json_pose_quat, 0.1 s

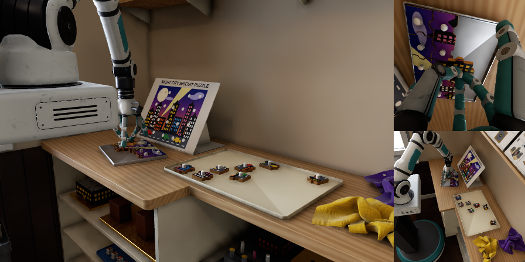R 431 419 71, 0 -1 -100, -59 81 -1, 7, tips 0 -11 145, 92 -30 144, 7 10 146, -6 10 146, -89 -29 145. Base. Camera -81 -649 371, 60 77 -23, 79 -62 0
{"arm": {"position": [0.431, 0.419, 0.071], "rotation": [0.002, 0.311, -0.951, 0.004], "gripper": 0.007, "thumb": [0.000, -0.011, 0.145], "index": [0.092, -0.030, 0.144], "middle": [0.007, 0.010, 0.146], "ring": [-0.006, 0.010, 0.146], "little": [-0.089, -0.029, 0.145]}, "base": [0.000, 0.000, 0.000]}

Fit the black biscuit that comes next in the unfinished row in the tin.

{"arm": {"position": [0.427, 0.445, 0.056], "rotation": [0.001, 0.355, -0.935, -0.001], "gripper": 0.000, "thumb": [0.000, -0.001, 0.140], "index": [0.091, -0.030, 0.144], "middle": [0.002, 0.002, 0.141], "ring": [-0.002, 0.002, 0.141]}}
